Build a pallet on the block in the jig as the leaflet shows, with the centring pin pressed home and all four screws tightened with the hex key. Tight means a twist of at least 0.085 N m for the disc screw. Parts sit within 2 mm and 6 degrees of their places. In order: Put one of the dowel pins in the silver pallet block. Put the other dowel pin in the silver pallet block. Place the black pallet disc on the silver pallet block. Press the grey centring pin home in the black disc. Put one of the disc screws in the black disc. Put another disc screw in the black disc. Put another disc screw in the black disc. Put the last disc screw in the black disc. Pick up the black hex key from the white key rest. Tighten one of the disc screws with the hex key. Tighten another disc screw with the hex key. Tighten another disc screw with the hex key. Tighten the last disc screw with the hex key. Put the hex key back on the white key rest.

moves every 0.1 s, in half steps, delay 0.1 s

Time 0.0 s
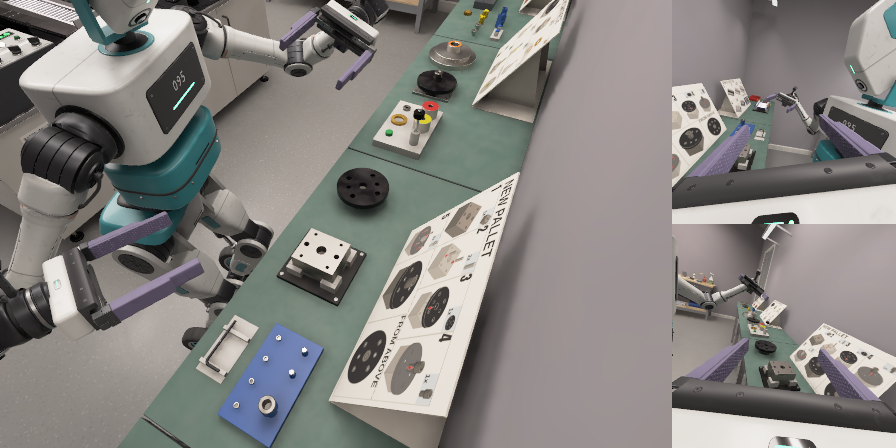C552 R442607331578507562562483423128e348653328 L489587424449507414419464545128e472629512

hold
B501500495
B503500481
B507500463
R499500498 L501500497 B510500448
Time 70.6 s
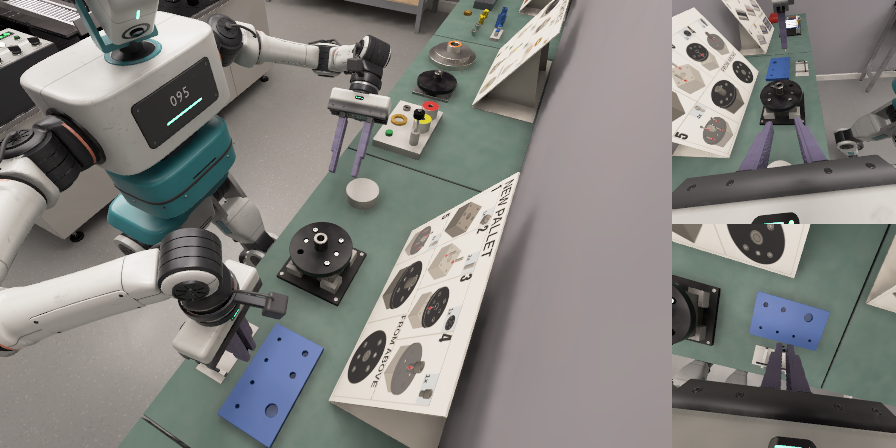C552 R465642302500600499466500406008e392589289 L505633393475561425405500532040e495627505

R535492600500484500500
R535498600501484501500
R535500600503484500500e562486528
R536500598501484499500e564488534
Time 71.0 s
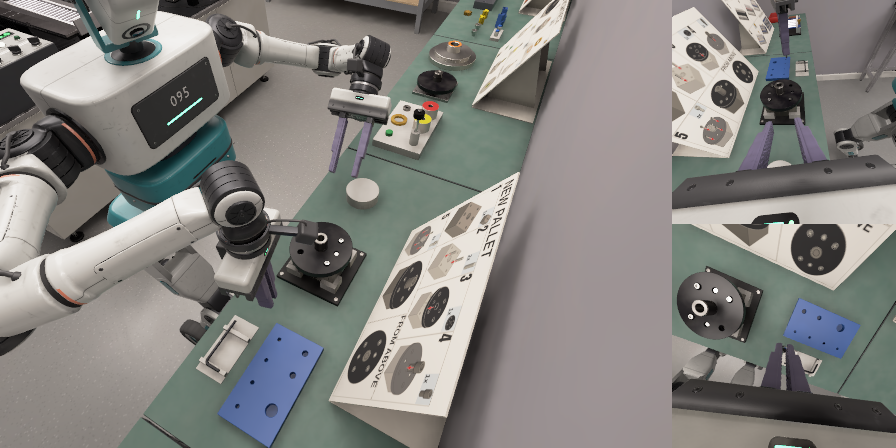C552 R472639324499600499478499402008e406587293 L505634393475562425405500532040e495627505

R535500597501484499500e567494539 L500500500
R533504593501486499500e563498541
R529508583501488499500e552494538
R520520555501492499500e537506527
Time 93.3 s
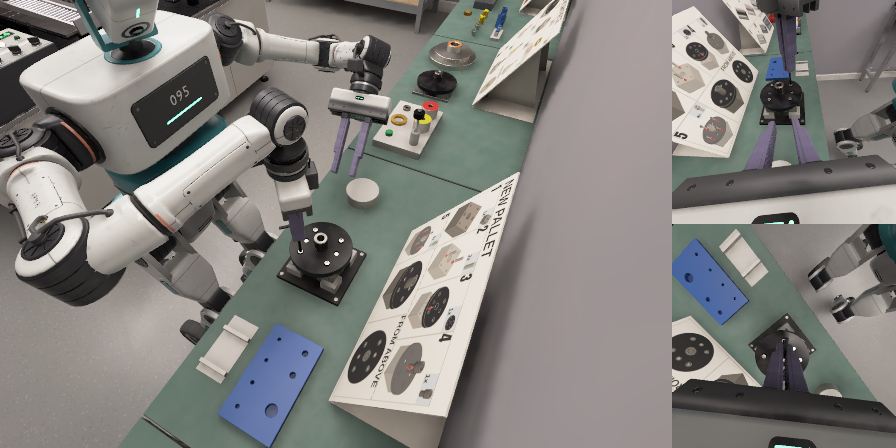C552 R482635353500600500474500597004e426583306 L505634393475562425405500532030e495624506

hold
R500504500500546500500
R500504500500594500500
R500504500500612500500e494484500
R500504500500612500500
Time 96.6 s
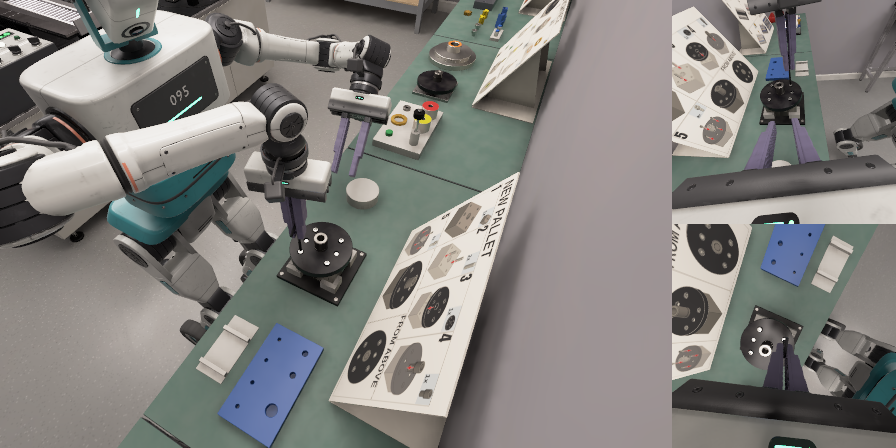C552 R483634353500600500401500512004e420562311 L505634393475562425405500532030e495624506

R500500500500392500500
R500500503500392500500
R500500500500394500500
R500500500500394500500
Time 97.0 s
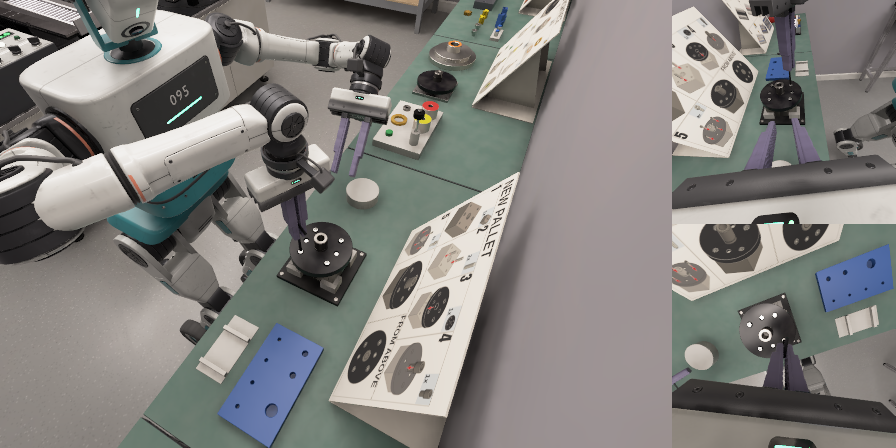C552 R483633353500600500423500436004e422566309 L505634393475562425405500532030e495624506

R500500500500392500500
R500500500500392500500
R500500500500392500500e503512497
R500500500500392500500
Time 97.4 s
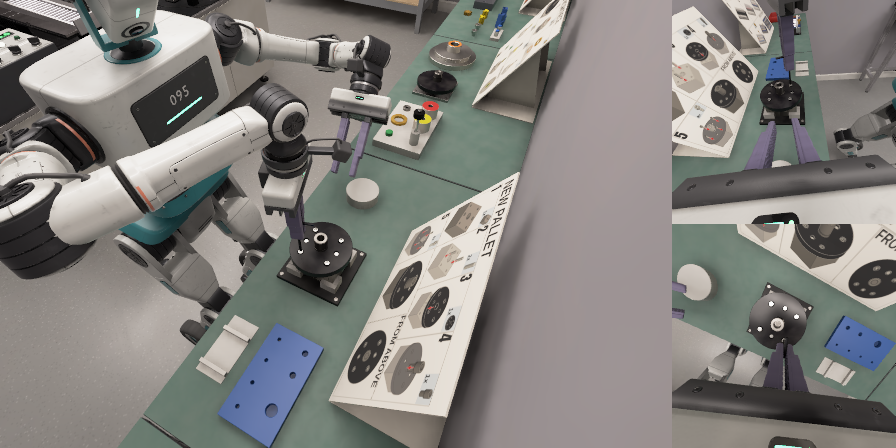C552 R483633353500600500493500400004e423570308 L505634393475562425405500532030e495624506

R500500500500392500500
R500500500500392500500
R500500500500394500500
R500500500500394500500
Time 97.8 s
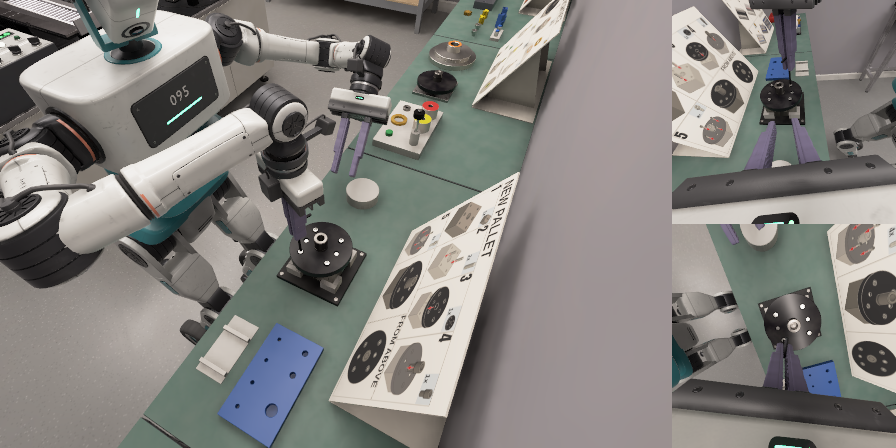C552 R483633353500600500568500427004e423574307 L505634393475562425405500532030e495624506

R499500501500392500500e501508499
R499500501500392500500
R500500500499392501500
R500502500499392501500
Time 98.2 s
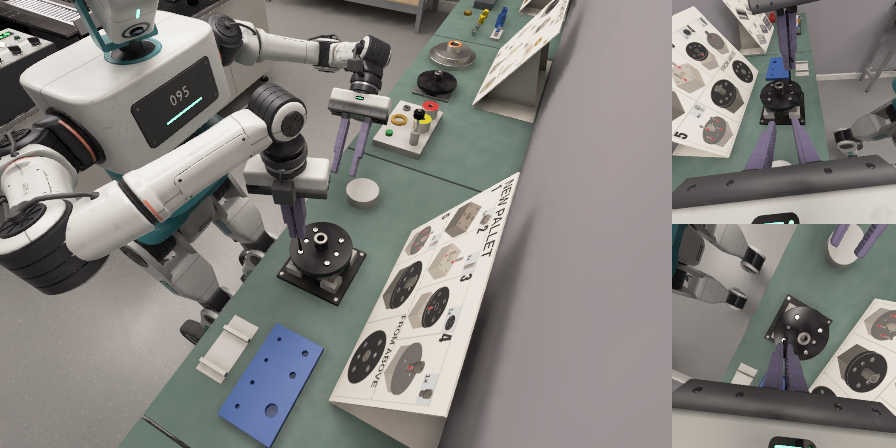C552 R483633353501600500600499498004e424576307 L505634393475562425405500532030e495624506

R500500500500392500500
R500500500500392500500
R500500500500394500500
R500500500499394501500e504508501
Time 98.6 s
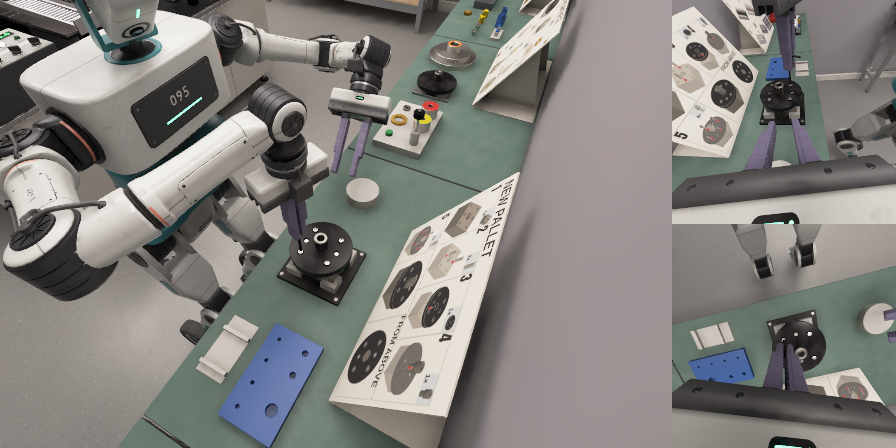C552 R483633353500600500570500572004e425580306 L505634393475562425405500532030e495624506

R500500500500392500500
R500502500500400500500
R499510499500438500500
R500514500500476500500
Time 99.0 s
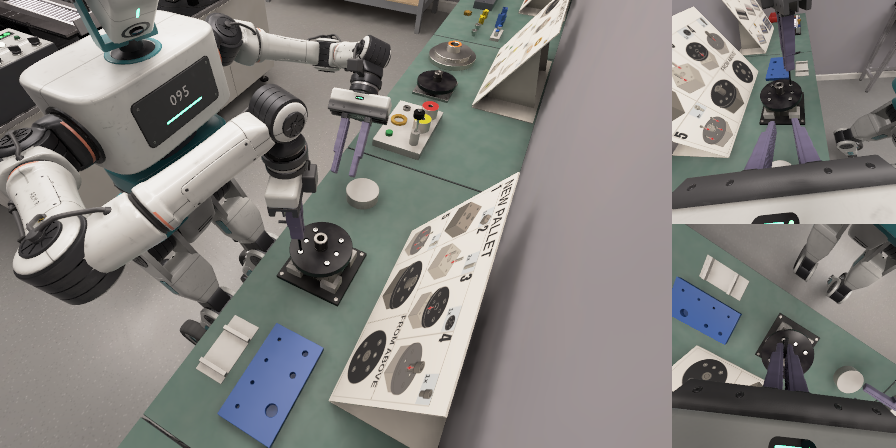C552 R483634353500600500499500600004e426582306 L505634393475562425405500532030e495624506

R500510500
hold
hold
R501504501500548500500
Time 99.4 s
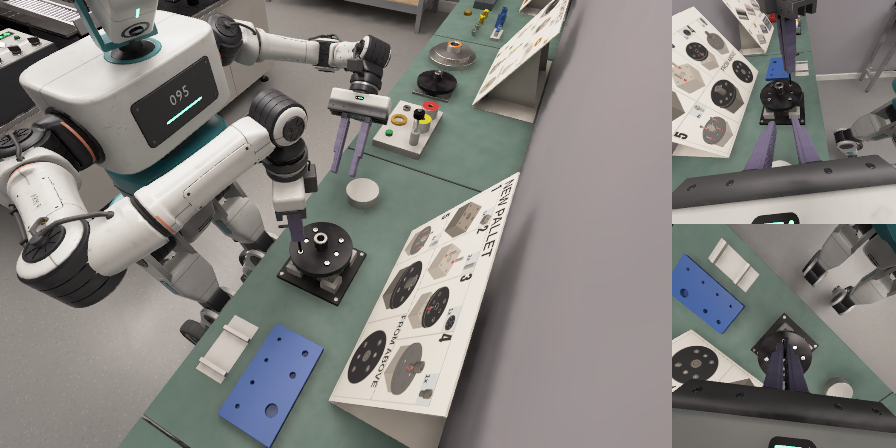C552 R482635353500600500488500599004e426583306 L505634393475562425405500532030e495624506

R501504501500594500500e499488501
R501504501500610500500
R500504500500612500500
R500504500501614499500
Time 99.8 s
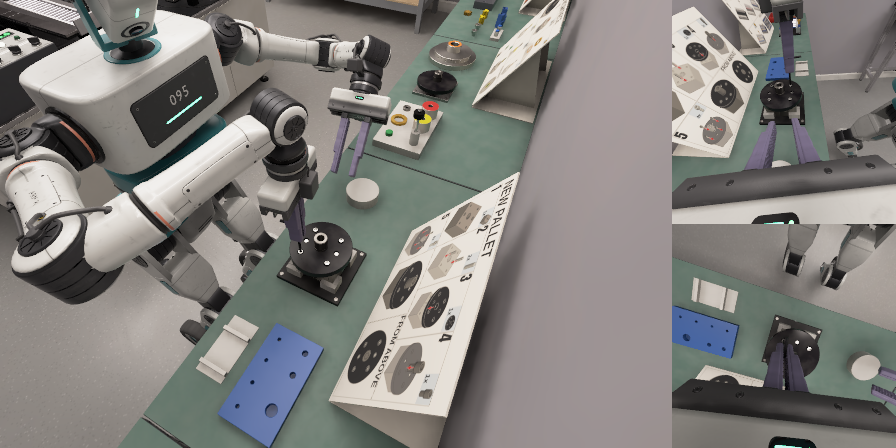C552 R482635353500600499541501591004e426581306 L505634393475562425405500532030e495624506

R500504500501614499500
R501504501500612500500e496484502
R501504501500612500500
R501504501500612500500
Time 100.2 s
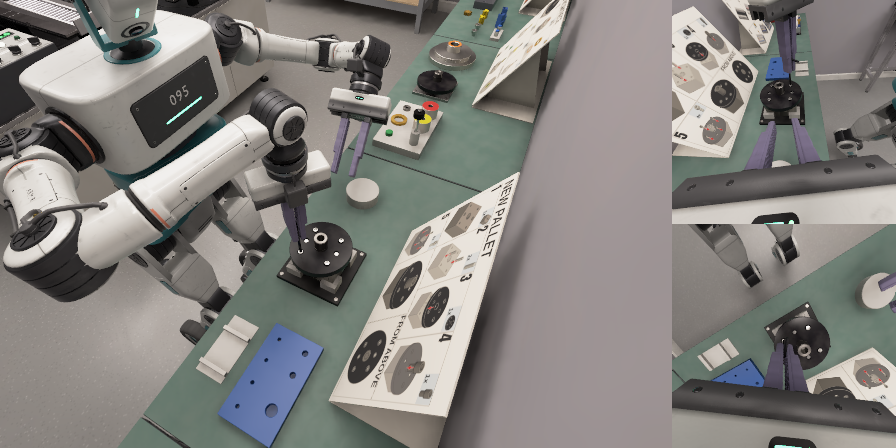C552 R482635353500600500592500540004e425579307 L505634393475562425405500532030e495624506

R500504500501614499500
R500504500501614499500
R500504500501612499500e494484500
R501504501500612500500
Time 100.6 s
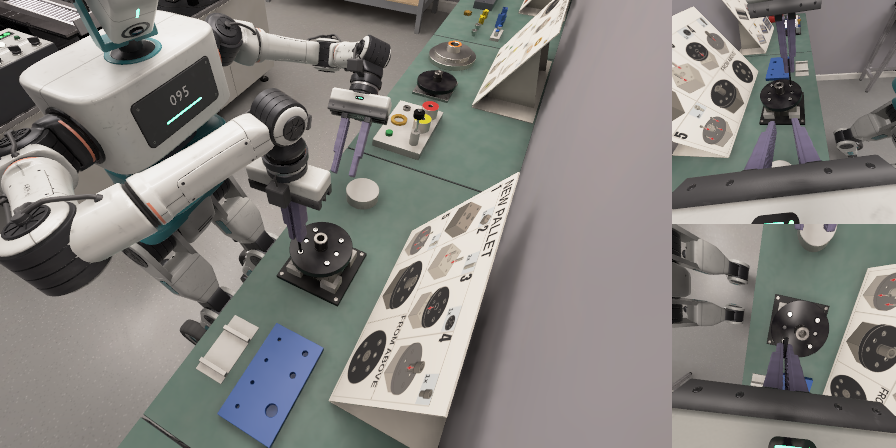C552 R482635353500600500586500450004e424577307 L505634393475562425405500532030e495624506

R501504501500614500500
R501504501500614500500
R500504500501612499500
R500504500501612499500e492480503
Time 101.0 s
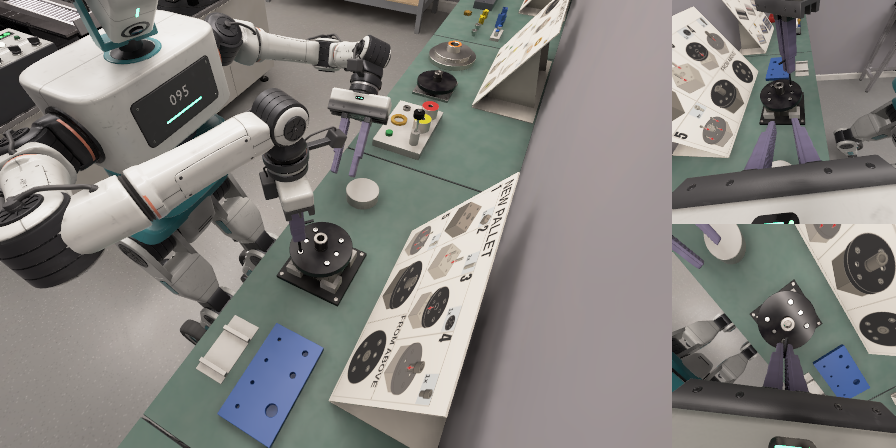C552 R483635353500600500521500402004e424573308 L505634393475562425405500532030e495624506

R500504500500612500500
R500504500500612500500
R500504500500614500500
R500504500500614500500
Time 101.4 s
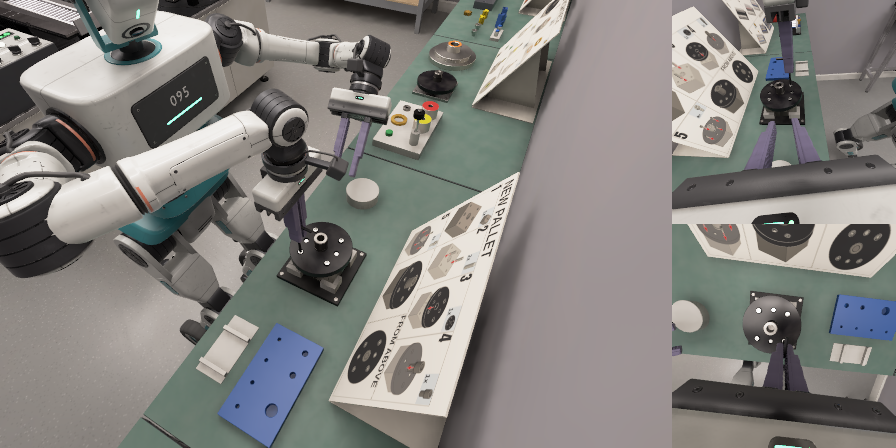C552 R483635353500600500442500418004e422569308 L505634393475562425405500532030e495624506

R500504500500612500500
R500504500500612500500
R500502500500606500500e496476510
R500496500500568500500
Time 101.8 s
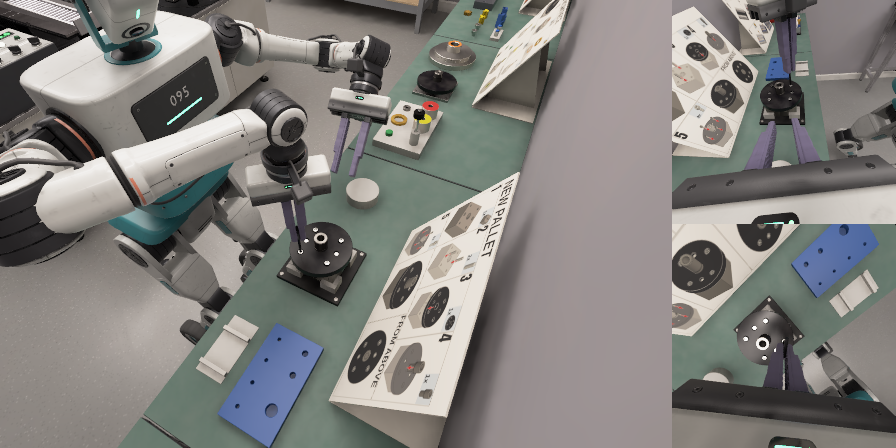C552 R483635353500600500401500488004e421566309 L505633393475562425405500532030e495624506

R500488500500518500500
R500486500500460500500
R501494501500416500500
R500500500500396500500
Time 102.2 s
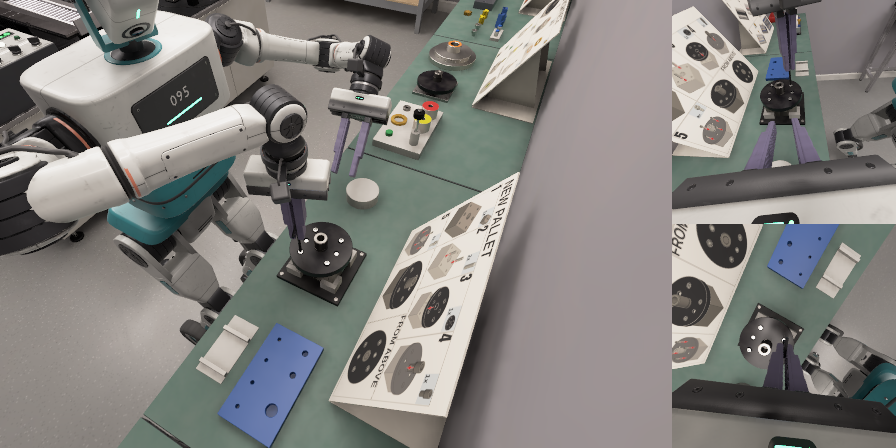C552 R483634353500600500400500504004e421563310 L505634393475562425405500532030e495624506

R501500499500392500500
R500500500500392500500
R500500500500392500500
R500500500500392500500e506514497
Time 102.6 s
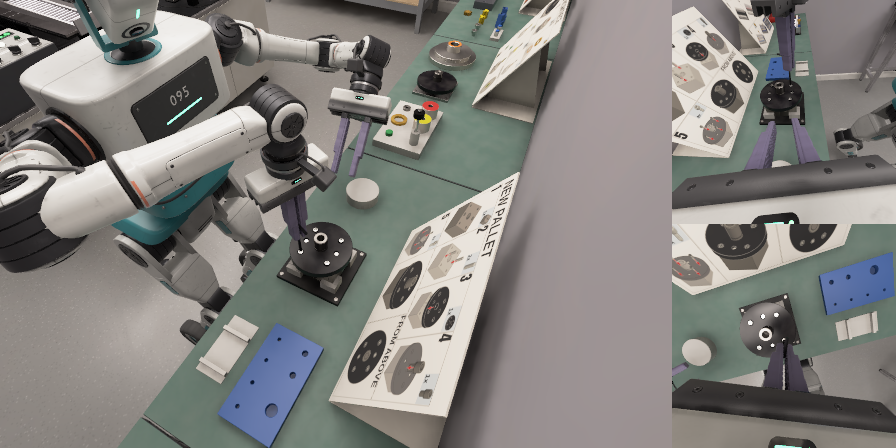C552 R483634353500600500421500439004e422568309 L505634393475562425405500532030e495624506

R500500500500394500500
R499500501500394500500
R500502500500392500500
R500500500500392500500
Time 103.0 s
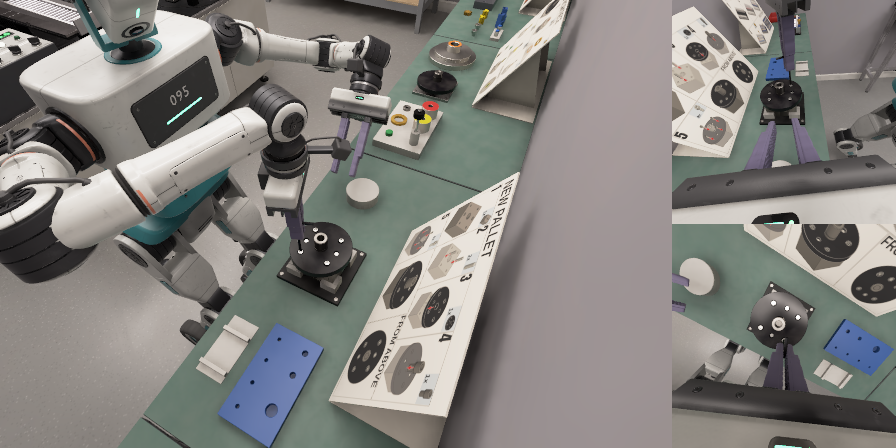C552 R483633353500600500489500401004e423572307 L505634393475562425405500532030e495624506

R500500500500392500500
R500500500500392500500e503508500
R499500501500392500500
R500500503500392500500
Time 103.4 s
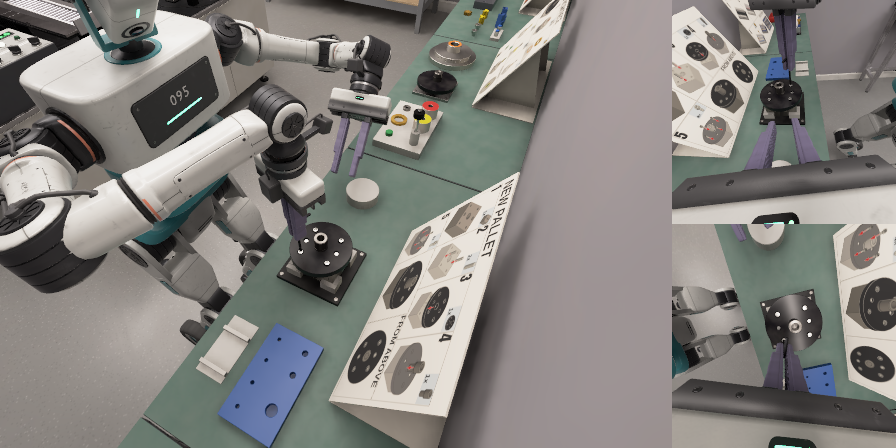C552 R483634353500600500572500431004e424575307 L505634393475562425405500532030e495624506

R500500500500394500500
R501500499499394501500
R500500500500392500500
R499502501500392500500
